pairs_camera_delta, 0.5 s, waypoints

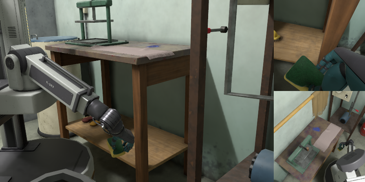R -77 258 1250, -30 78 54, 86 -3 51, 38, tips 15 16 123, 21 70 123, 3 68 123, -13 63 120, -28 63 108. Camera 978, -3 -96 -28

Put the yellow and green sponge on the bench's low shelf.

position x=-62 y=+11 z=+103 rotation rx=+10.8 ry=-18.6 rz=-7.9 grip=-15 thumb thumb_x=+1 thumb_y=+7 thumb_z=-1 index index_x=+0 index_y=-2 index_z=+0 middle middle_x=+0 middle_y=-3 middle_z=-1 ring ring_x=+0 ring_y=-1 ring_z=-1 little little_x=+0 little_y=+1 little_z=+0
